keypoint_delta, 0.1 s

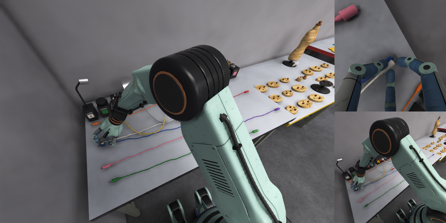R -301 558 309, -55 81 -20, -67 -29 68, 17, tips 0 -13 146, 20 11 147, -11 7 145. Base. Camera 593, 0 75 67, 100 0 0

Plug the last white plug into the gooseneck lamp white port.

R497501500495500512514509492t500503499i500500500m502497499 B500500500
